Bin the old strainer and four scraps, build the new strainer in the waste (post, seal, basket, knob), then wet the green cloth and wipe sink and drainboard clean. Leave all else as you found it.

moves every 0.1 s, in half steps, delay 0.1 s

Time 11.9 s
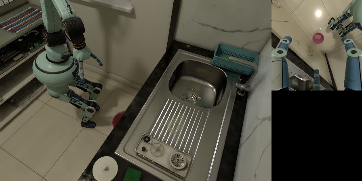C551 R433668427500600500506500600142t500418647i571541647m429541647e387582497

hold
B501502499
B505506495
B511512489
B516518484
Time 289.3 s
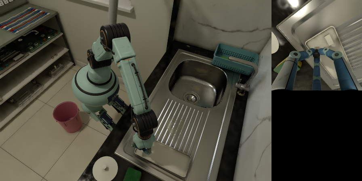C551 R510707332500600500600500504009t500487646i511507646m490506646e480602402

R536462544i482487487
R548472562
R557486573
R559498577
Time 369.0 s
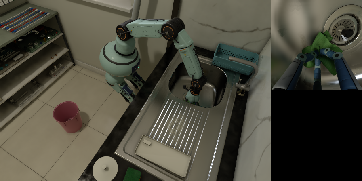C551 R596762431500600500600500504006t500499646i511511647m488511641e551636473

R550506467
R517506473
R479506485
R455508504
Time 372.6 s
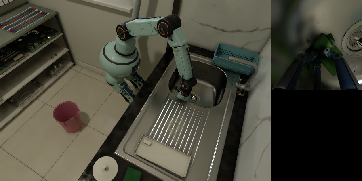C551 R579761429500600499600500503006t500500646i510512647m488511641e545630470

R479508504495522510500
R475508506492528514500
R472508508492532514500
R471508511493534511500
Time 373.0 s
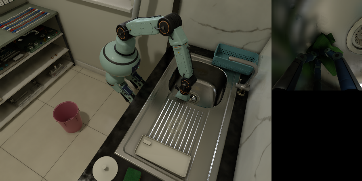C551 R575761430493600494599506485006t500500646i511512647m488511641e545629472

R472510512496534509500
R476510515499534506500
R485512514499536503500
R494512513499536503500
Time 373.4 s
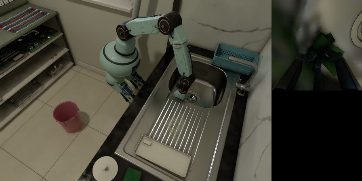C551 R571761432488599494591509460006t500500646i511511647m488512641e545627473

R509512511500536500500
R516514511501534497500
R502512518499536498500
R478512530501536502500
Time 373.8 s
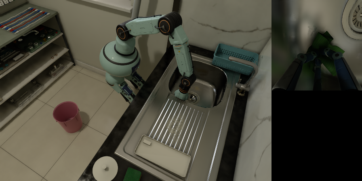C551 R572761434488599497577507437006t500499646i511510647m488512641e546628473

R472512543505534504500
R476512552505534504500
R488512557507532503500
R501514558506528501500
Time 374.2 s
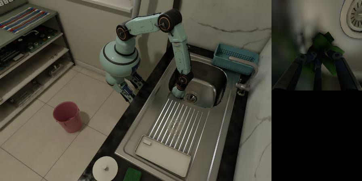C551 R569761443487599501559509419006t500500646i512510647m489512641e546625475

R513516555504522500500
R520516549504516500500
R516514514502510499500
R506512475501504497500
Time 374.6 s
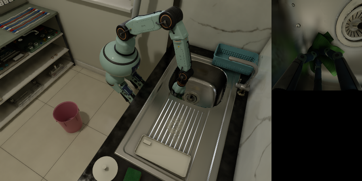C551 R572761453489599505546509412006t500500646i512510647m489512641e547623479

R494510452
R485510448499500498500
R499512468498500497500
R520514495497500495500
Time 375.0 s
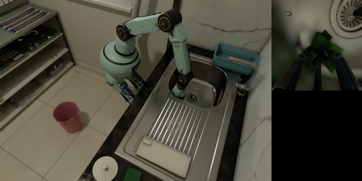C551 R571761444492600505546508411006t500499646i512510647m489512641e546625475

R531514523
R530512545
R527510556
R526510557
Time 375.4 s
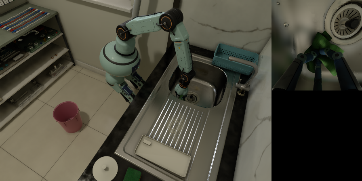C551 R577762449494600503546506411006t500499646i512510647m489512641e548625478

R521508546
R514508531
R506508517
R501508509
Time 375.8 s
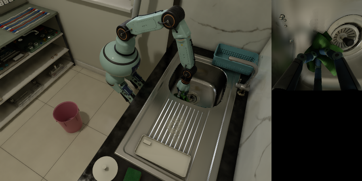C551 R582762458494600503546505411006t500499646i512510647m489512641e551624482

hold
hold
hold
R507508512500492500500
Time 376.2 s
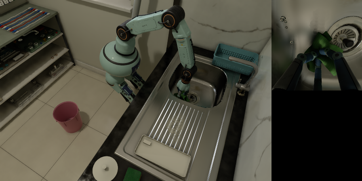C551 R582762458494600503546506411006t500500646i512510647m489512641e551624483

R517510525500482500500
R527510537503474501500
R533508543504466500500
R531508542503464501500
